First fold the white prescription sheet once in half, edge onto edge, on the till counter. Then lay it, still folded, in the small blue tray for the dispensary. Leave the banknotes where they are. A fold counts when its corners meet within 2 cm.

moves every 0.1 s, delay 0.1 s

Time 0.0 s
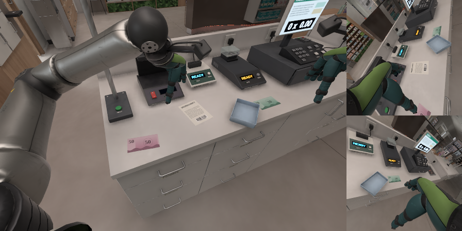C546 R599566341500600500538500592096t515488623i521606624m504606625r487607622l472604602e625556250 L501573349499600500461499408096t515512623i521394624m504394625r487393622l472396602e414559333

hold
R493505504500497500500t500506501i500494501m500494500r500494500l500496502 L494499501
R481512511500492500500t500511501i500489501m500488500r500488500l500491504 L485498503
R470518518500488500500t500511501i500488501m500488500r500488500 L479498505
R465523521500486500500t500511500i500490500m500489500r500489500 L478497506
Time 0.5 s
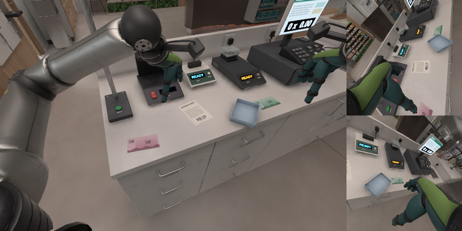C546 R594569344500600500531500595087t515496624i521597626m504598625r487598622l472598605e624557252 L497572350499600500462499408096t515512623i521394624m504394625r487393622l472396602e411559332

R463525522500485500500t500505501i500498500m500499500r500495500l501496502 L478497506
R462525523500484500500t500502500i500499500m500498500r500498500l501496502 L478497505
R462524523501484500500t500502500i500499500r500499500 L479497505
R462525522501484500500t500507500i500496500m500497500l500498501e482510518 L480497505
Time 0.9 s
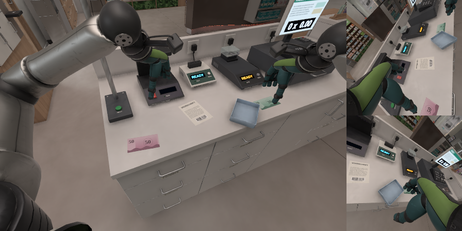C546 R578580354501600500508500600075t515503625i521592626m504593625r488591622l473593608e618563260 L487571352499600500461499408096t515512623i521394624m504394625r487393622l472396602e401559327

R463524522501485500500t500499500i500501500m500499500e481508518 L486498503
R463524522500485501500t500503500i500498500m500498500
R463525523500484501500t500498500i500500499
R462525523501484500500i500499500 L500500500
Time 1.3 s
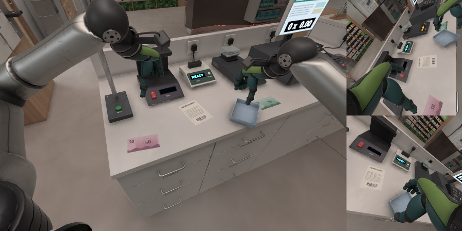C546 R561591364500600500484500599070t515506625i521590626m504590625r488590622l472592608e609567269 L483570353499600500461499408096t515512623i521394624m504394625r487393622l472396602e396558323

R462524522501484500500
R464524521501484500500
R467524520501484500500
R472522517501485500500
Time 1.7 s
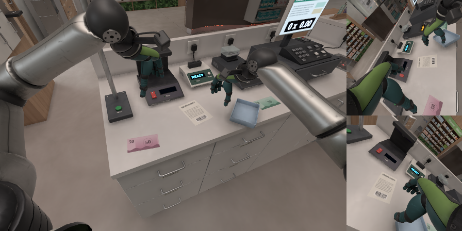C546 R544601373500600500460500591070t515505625i521590626m504590625r488590622l472592608e596572278 L483570353499600500461499408096t515512623i521394624m504394625r487393622l472396602e396558323

R474524515500489501500
R474528516
R476532515e474506509
R479535512e479503507
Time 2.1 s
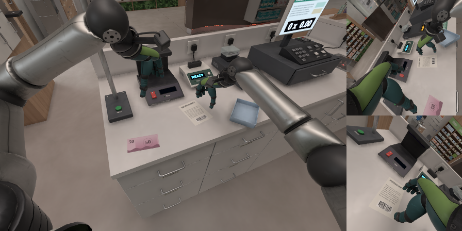C546 R532613381499600500448500585070t515505625i521590626m504590625r488590622l472592608e582575284 L483570353499600500462499408096t515512623i521394624m504394625r487393622l472396602e396558323

R484531510e483500506
R488525507e486499505
R493515505e491499503
R498506502
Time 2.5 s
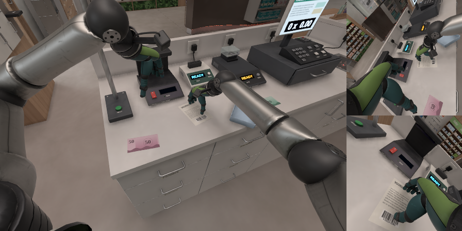C546 R526626384499600500448500585070t515505625i521590626m504590625r488590622l472592608e574575287 L483570353499600500462499408096t515512623i521394624m504394625r487393622l472396602e396558323

hold
hold
hold
R500503500
R499508500
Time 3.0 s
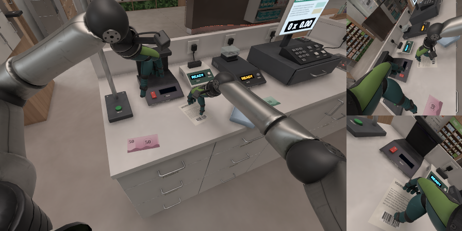C546 R526626385499600500448499586070t515505625i521590626m504590625r488590622l472592608e573575287 L483570353499600500461499408096t515512623i521394624m504394625r487393622l472396602e396558323

R498510500
R499508500
R500505500
R500504500
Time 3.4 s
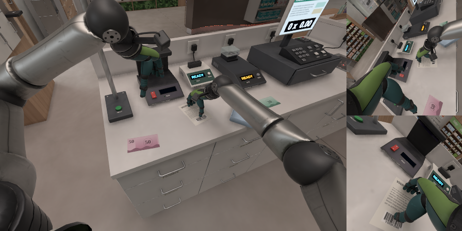C546 R525630385499600500448499586070t515505625i521590626m504590625r488590622l472592608e572577287 L483570353499600499462499408096t515512623i521394624m504394625r487393622l472396602e396558323

R500505499r500497500l500498501
R501506499t500505500i500498500m500498500r500494500l500495501
Rt501508500i500496500
R501506500m500497500
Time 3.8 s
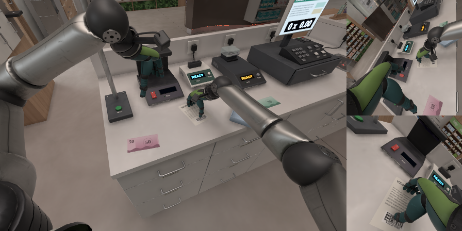C546 R525630385499600500448499586070t515504625i521589626m504589625r488588622l472589609e571577287 L483570353499600500462499408096t515512623i521394624m504394625r487393622l472396602e396558323

Rr500498500l500498500
Rt500505500m500497500r500498500l500498500
Rt500503500r500497500l500498500
hold
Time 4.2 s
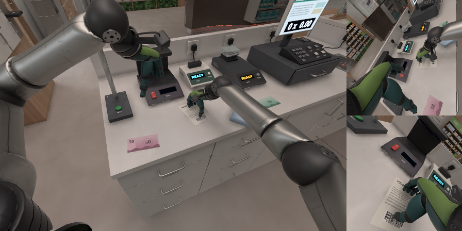C546 R525630385499600500448499585066t515506624i521586626m504588625r488584622l473585609e571577287 L483570353499600500462499408096t515512623i521394624m504394625r487393622l472396602e396558323

Rt500502500l500499500
Rt500507500i500498500m500497500
Rt501512500i500496500m500496500
R501503499t501513500i500495500m500495500
R501499499t501513500i500495500m500495500r500498500l500499500
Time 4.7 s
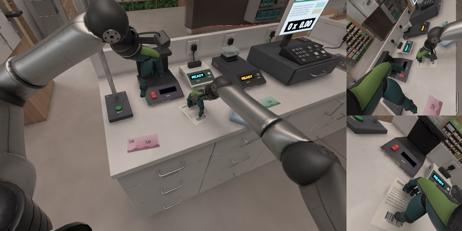C546 R525630385499600500448499586061t515508624i521584626m504585625r488582622l472583609e571577287 L483570353499600500462499408096t515512623i521394624m504394625r487393622l472396602e396558323

R500494500501500500500t501512499i500494500m500495500r500496500l500496500e505493501
R500489500t500509499i500493500m500494500r500494500l500494500e506488502
R500490500t500508499i500493499m500493500r500493500l500493500
Rt499494501i500501500m500498501r500501500l500501500
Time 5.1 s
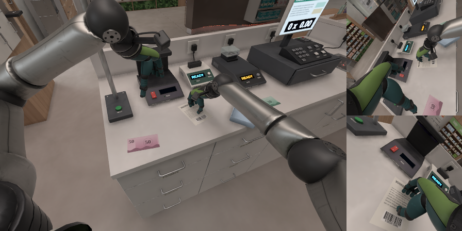C546 R525627385500600501448499586040t516523624i521576626m504579625r488577622l472579609e573574287 L483570353499600500461499408096t515512623i521394624m504394625r487393622l472396602e396558323

Ri500503500r500503500
R500500500m500502500
Rt500497500r500501500
hold
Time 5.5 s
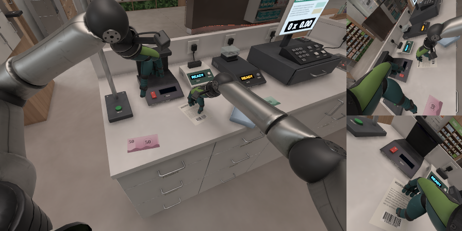C546 R525627385499600501448499586047t515516625i521578625m504578625r488578622l472581610e574574287 L483570353499600500462499408096t515512623i521394624m504394625r487393622l472396602e396558323

hold
R500499500
R499498501499500500500
Re499495502
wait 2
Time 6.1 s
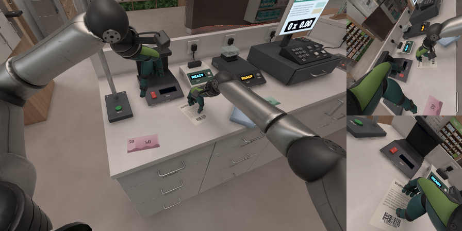C546 R525626385499600500448500585047t515516625i521578625m504578625r488578622l472581609e573573288 L483570353499600499462499408096t515512623i521394624m504394625r487393622l472396602e396558323

hold
R500495500t500505500i500496500m500496500r500495500l500497500e503494500
R500491500i500495500m500495500l500496500e505490501
R501488500t500505500i500495500m500495500r500495500e504489501
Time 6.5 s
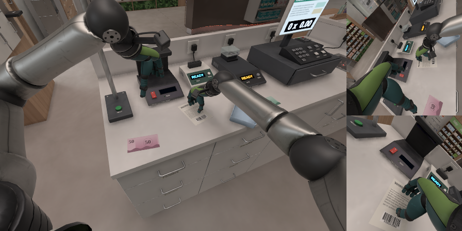C546 R525625385499600500448500586043t515518625i521576625m504576625r488576622l472579609e573572288 L483570353499600500461499408096t515512623i521394624m504394625r487393622l472396602e396558323

R500489500t500505500i500495500m500495500r500495500l500496500e504490501
R500488500t500504500i500495500m500495500r500495500l500496500
R500489499501500500500t500504500i500495500m500495500r500495500l500496500
R502492495504502502500t500505500i500495500m500495500r500495500l500496500
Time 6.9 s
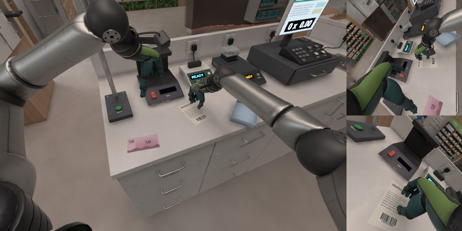C546 R525620385499600500448499585031t515523625i521569625m504570625r488570622l472574609e575567288 L483570353499600499462499408096t515512623i521394624m504394625r487393622l472396602e396558323

R505496490507503504500t500505500i500495500m500495500r500495500l500495500
R508497486510504505500t500505500i500495500m500495500r500495500l500495500e538511482
R508497483513506506500t500505500i500495500m500495500r500495500l500495500
R508497481514506507500t500505500i500495500m500495500r500495500l500494500
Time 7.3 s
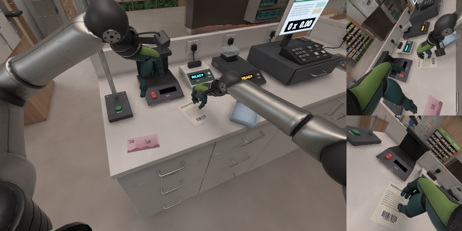C546 R527618380494599513453485587020t515529625i521563625m504564625r488564622l472568610e586569283 L483570353499600499461499408096t515512623i521394624m504394625r487393622l472396602e396558323

R508497480513505507500t500505500i500495500m500495500r500494500l500494500
R508500481513505507500t500505500i500495500m500495500r500495500l500494500
R507503481513505507500t500505500i500496500m500496500l500495500
R507507481512503506500t500505498i500497499m500499499
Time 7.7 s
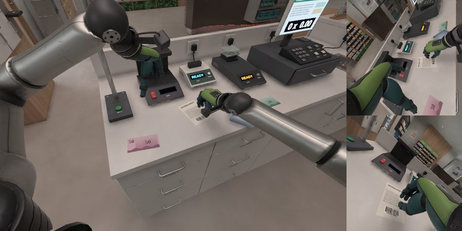C546 R530616373486593534463463585008t515535625i521558626m504558625r488557622l472561610e601577272 L483570353499600499461499408096t515512623i521394624m504394625r487393622l472396602e396558323

R507511483510501504500t500502500i500499500m500499500
R507515484509500504500
R507515485508500503500
R507515485508500503500
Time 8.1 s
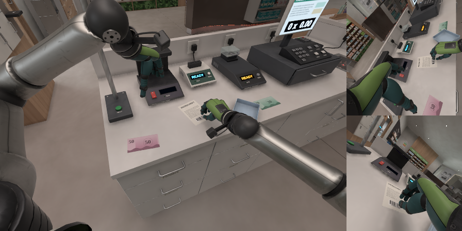C546 R533621365480585548468448579004t515538625i521556626m504556625r488557622l472559610e607591260 L483570353499600499461499408096t515512623i521394624m504394625r487393622l472396602e396558323

R506515486508500503500
R506515487507500503500
R505513488506500503500
R503507493504500502500
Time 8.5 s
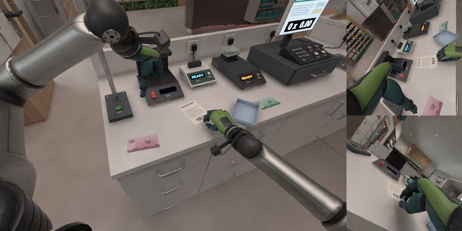C546 R535627360477578558471438573004t515538625i521556626m504556625r488557622l472559610e607604248 L483570353499600499461499408096t515512623i521394624m504394625r487393622l472396602e396558323

hold
hold
hold
R498488503t500498500i500502500m500502500r500502500l501502500
R496478507499499499500t500492500i500508500m500508500r500508500l500507500
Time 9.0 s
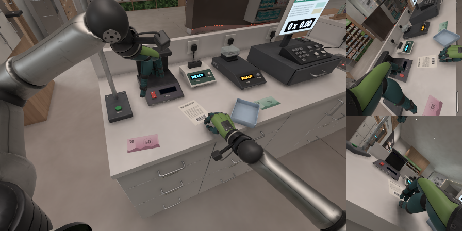C546 R536628359476577560471436571004t515538625i521556626m504556625r488557622l472559610e606608245 L483570353499600500462499408096t515512623i521394624m504394625r487393622l472396602e396558323

R495483511494498497500t500487500i500513500m500512500r500508499l501509500
R494493515488497494500t500483500i500516500m500512500r500512500l500515500
R492498520485496493500t500482500i500518500m500514500r500514500l501514500
R490499524484496492500t500481500i500518500m500515501r500519501l499520500e492439546
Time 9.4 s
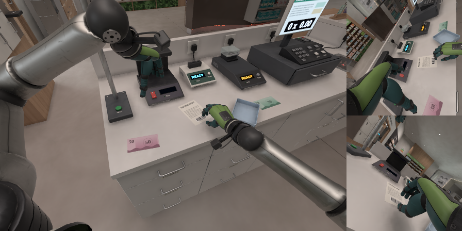C546 R534622363478583552466444576027t515526625i521568626m504567625r488565621l473569610e609595255 L483570353499600500462499408096t515512623i521394624m504394625r487393622l472396602e396558323

R490500524484496492500t500484500i500516500m500516501r500515501l500515499
R491499525484496492500m500514500r500514500
R491500525484497492500l501504499
R490500525484497492500m500504499
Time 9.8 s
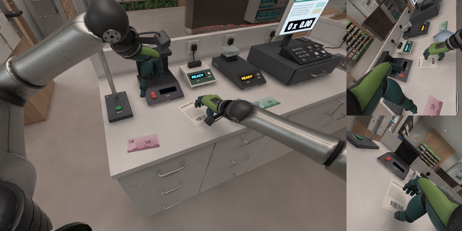C546 R530623373486595529456468584066t515506625i521588626m504585626r488585622l473587610e602570274 L483570353499600500462499408096t515512623i521394624m504394625r487393622l472396602e396558323

R489500523484496492500
R490501520486496493500
R492505514491497496500
R495509509495499498500
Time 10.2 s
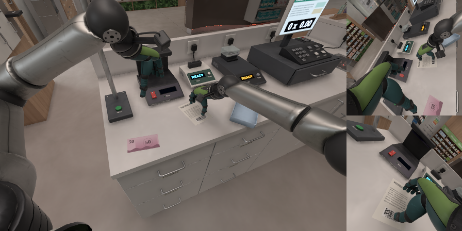C546 R527623382497600506449494586070t515504625i521589626m504589625r488590622l473590609e582563286 L483570353499600500462499408096t515512623i521394624m504394625r487393622l472396602e396558323

R499507504498500499500
R500502501
hold
hold
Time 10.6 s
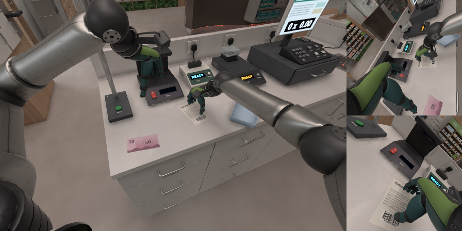C546 R525626384499600501448499585070t515504625i521589626m504589625r488590622l473590609e575565288 L483570353499600500461499408096t515512623i521394624m504394625r487393622l472396602e396558323

R500501500
R499507501500499499500
R498513502499498499500
R498511501
R499507500
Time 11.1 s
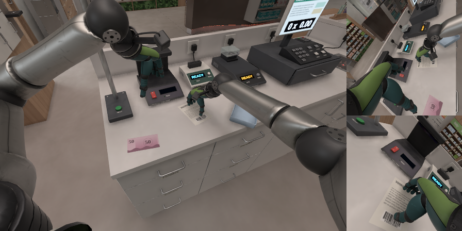C546 R525628385500600500446500584070t515504625i521589626m504589625r488590622l473590609e573567289 L483570353499600500462499408096t515512623i521394624m504394625r487393622l472396602e396558323

R500505500
R500505500
R500506500t500502500i500499500m500499500r500496500l499498500
Rt500507500i500497500m500498500r500495500l499497500
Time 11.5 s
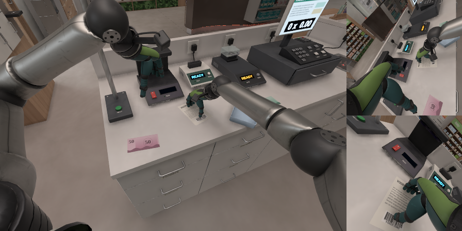C546 R525630385500600500446500584070t515504625i521589626m504589625r488590622l473590609e572568289 L483570353499600500462499408096t515512623i521394624m504394625r487393622l472396602e396558323

Rt500509500l500497500
Rt500508500i500497500r500497500l500500499
Rm500498500r500498500l499501499
Rt500504500r500497500l499501498
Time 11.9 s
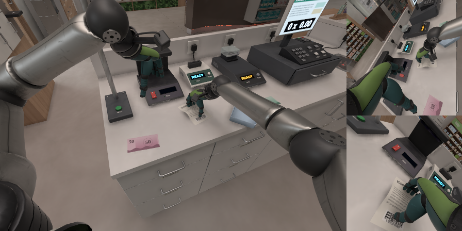C546 R525630385500600500446500584067t515506624i521588626m504588625r488585622l474583611e572568289 L483570353499600500461499408096t515512623i521394624m504394625r487393622l472396602e396558323

Rt500503500
hold
Rt500504500i500498500m500498500r500499500
Rt500509500i500495500m500497500
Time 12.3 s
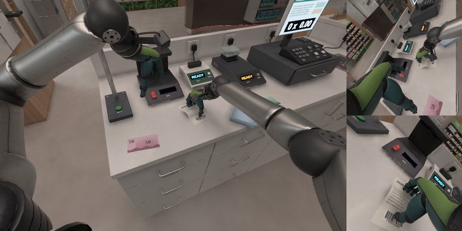C546 R525630385500600500446500584067t515506624i521587625m504587625r488582622l473583609e572568289 L483570353499600500462499408096t515512623i521394624m504394625r487393622l472396602e396558323

Rt501513500i500493500m500496500
R500502499t501513500m500496500r500499500l500499500
R500498499t501513500i500493500m500496500r500497500l500497500
R500493500t500510499i500493500m500494500r500495500l500495500
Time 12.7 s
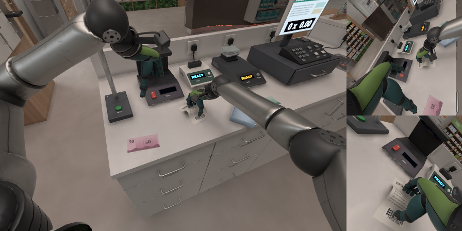C546 R525630385500600500446500584055t515513624i521583625m504584625r488582622l473584609e572568289 L483570353499600500462499408096t515512623i521394624m504394625r487393622l472396602e396558323

R500489500t500508499i500493499m500493500r500493500l500494500
R500492500t500507499i500493499m500493500r500493500l500493500
R500497500t500493501i500501500m500500501r500501500l500501500
hold
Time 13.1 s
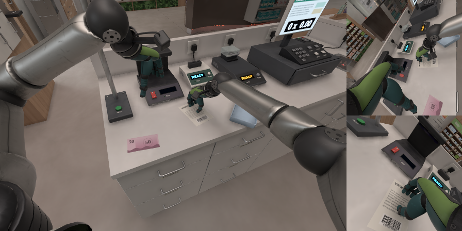C546 R525627385500600500446500584036t516524623i521574625m504576625r488575622l472577609e573566289 L483570353499600500462499408096t515512623i521394624m504394625r487393622l472396602e396558323

hold
Ri500502500l500502500
hold
hold
R500499500
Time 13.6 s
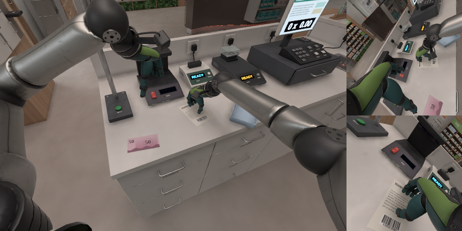C546 R525627385500600500446500584047t515516625i521578625m504578626r488578622l472580609e573566289 L483570353499600500462499408096t515512623i521394624m504394625r487393622l472396602e396558323

R500498501
R500498501
hold
hold
R501501499t500497500i500503501m500503500r500504500l500504500
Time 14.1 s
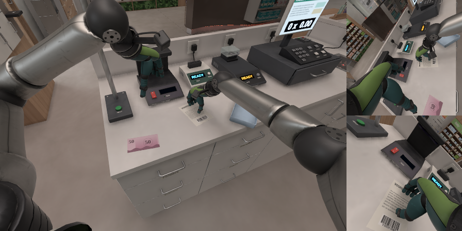C546 R525626385500600500446500584047t515516625i521578625m504578626r488578622l472580609e573566289 L483570353499600500461499408096t515512623i521394624m504394625r487393622l472396602e396558323

R502502498t500491500i500509501m500509500r500510500l500509500
R502502498t500490500i500510500m500510500r500510500l500509500
R501502498
R501502498
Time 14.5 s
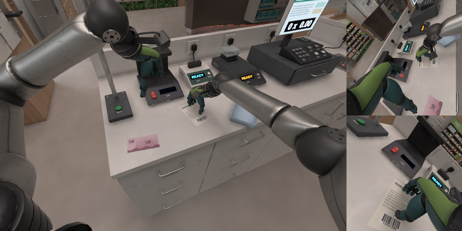C546 R525627384500600500446500584062t515509625i521585626m504585626r488586622l472589609e574566289 L483570353499600500461499408096t515512623i521394624m504394625r487393622l472396602e396558323

hold
hold
hold
R500502500l500501500
R500505500
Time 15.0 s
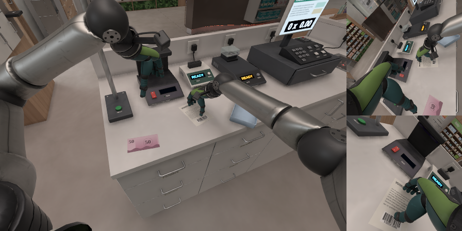C546 R525628384500600500446500584068t515505625i521588625m504588626r488588622l472590609e575567288 L483570353499600500462499408096t515512623i521394624m504394625r487393622l472396602e396558323

R500506500
R500505500
R500505500
R500505500
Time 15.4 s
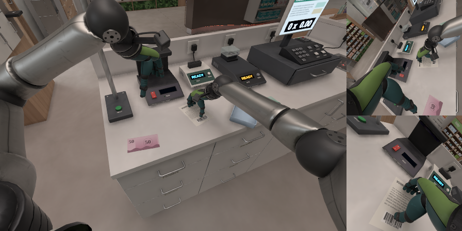C546 R525630384500600500446500584068t515505625i521588625m504588626r488588622l472590609e574568288 L483570353499600500462499408096t515512623i521394624m504394625r487393622l472396602e396558323

R500505500
R501506499
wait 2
Rt500502500i500497500m500497500r500498500l500498500
Rt500508500i500492500m500492500r500492500l500493500
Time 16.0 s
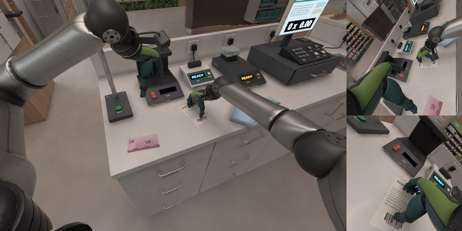C546 R525630384500600501446500584069t515505625i521588625m504588625r488588622l472590609e574568288 L483570353499600500462499408096t515512623i521394624m504394625r487393622l472396602e396558323

Rt500503500i500498500m500496500r500495500l500496500
Rt500506500i500499500m500499500r500496500l500497499
Rt500511500i500497500m500498500r500497500l500498499
R500506500t500514500i500495500
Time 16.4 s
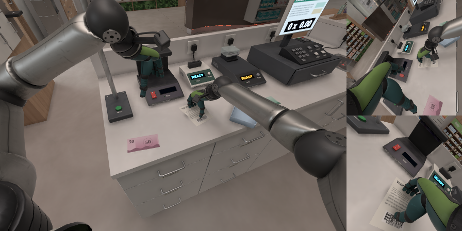C546 R525630384500600500446500584063t515506624i521584625m504584625r488583622l472584609e574568288 L483570353499600500462499408096t515512623i521394624m504394625r487393622l472396602e396558323

R500506500m500497500
Rt501513499i500494500m500496500r500497500l500498500
Rt501512499i500494500m500495500r500496500l500497500
Rt501511499i500494500m500495500r500495500l500496500
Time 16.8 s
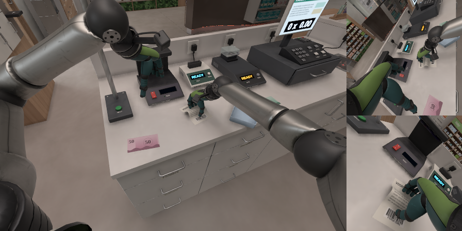C546 R526630384500600500446500584052t515514625i521580625m504582625r488579622l473581609e574568288 L483570353499600500462499408096t515512623i521394624m504394625r487393622l472396602e396558323

Rt500509499i500493499m500494500r500495500l500495500
Rt500506499r500495500l500495500
Rt500502500m500496500r500495500l500495500
Ri500498500r500496500l500496500
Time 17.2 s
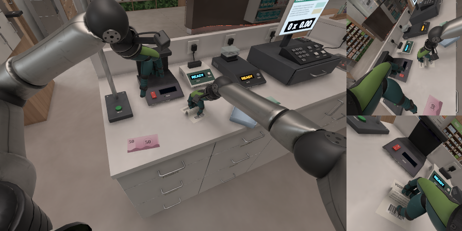C546 R525630384500600500446500584036t515523624i521573625m504576625r488573622l473575609e574569288 L483570353499600500462499408096t515512623i521394624m504394625r487393622l472396602e396558323

Rm500497500r500497500l500497500
R500504499t500506499i500496500m500497500r500498500l500498500
R500502499t500508499i500495500m500496500r500498500l500498500
R500500500t501508499r500498500l500498500
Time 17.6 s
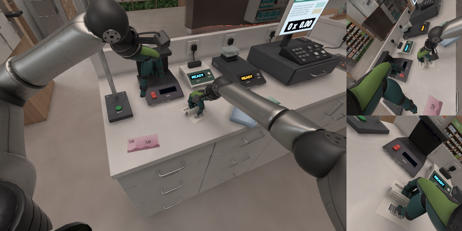C546 R525630384500600500446500584033t515524623i521571625m504573625r488569622l472571609e574568288 L483570353499600500462499408096t515512623i521394624m504394625r487393622l472396602e396558323

R501498500t501506499i500496500m500496500r500497500l500497500
R500496500t500505499i500496499m500496499r500496500l500496500
R500494500t500503500m500496500l500496500
R500493500t500500501i500498500r500497500l500497500
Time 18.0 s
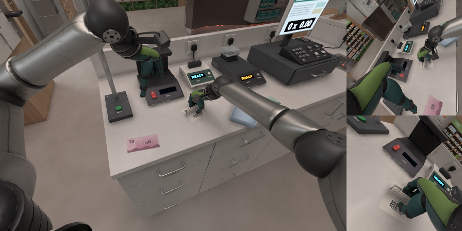C546 R525630384500600500446500584019t516533622i521566625m504568625r488566622l472568609e574568288 L483570353499600500462499408096t515512623i521394624m504394625r487393622l472396602e396558323

R500493500t500497501i500500501m500499501l500498500
R500496500r500497500l500497500
Rt499497501m500499500
Rr500498500
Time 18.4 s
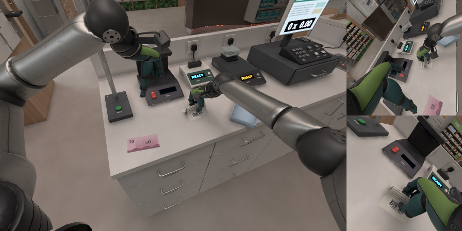C546 R525627384500600500446500584019t516532623i521565625m504566625r488563622l472564609e575567288 L483570353499600500461499408096t515512623i521394624m504394625r487393622l472396602e396558323

R500500500t500498501l500499500
Rr500499500l500499500
R500499500t500501500i500499500m500499500
R500495500t500505499i500497500m500498500r500499500
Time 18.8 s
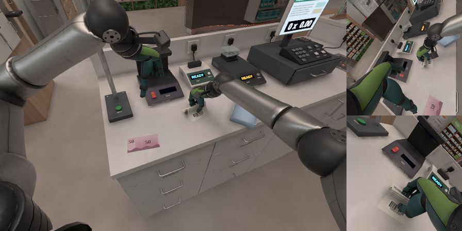C546 R526627384500600500446500584021t515529624i521565625m504565625r488561622l472562609e575567288 L483570353499600500461499408096t515512623i521394624m504394625r487393622l472396602e396558323

R500492500t500506499l500499500
R500490499i500497500m500498500r500498500
R500488500t500504499i500497499m500498500l500498500
R500488500r500498500
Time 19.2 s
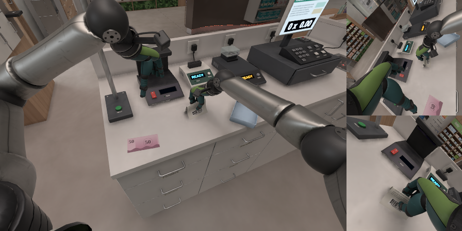C546 R526623384500600500446500584013t515535623i521561625m504563625r488559622l472561609e576565288 L483570353499600500461499408096t515512623i521394624m504394625r487393622l472396602e396558323

R500489500501500501500t500503500m500498500l500498500
R502492496504501502500i500499500
R505495492507503503500t500501500r500499500
R507497487510505505500t500501499i500498500m500498499r500498500l501498500e537494485
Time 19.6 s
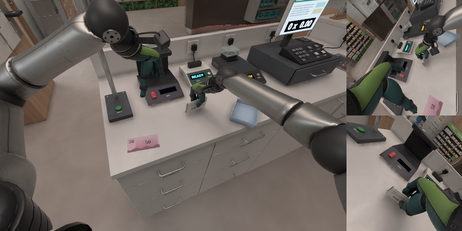C546 R526619383498600504447495585008t516538623i521559624m504560625r488558622l472559609e579563287 L483570353499600499462499408096t515512623i521394624m504394625r487393622l472396602e396558323

R507497485512506507500t500502500i500498500m500498500
R508496483513507508500
R507497483513506507500t500501500
R506500482513506507500t500502500i500498500m500499500r500498500l500499500
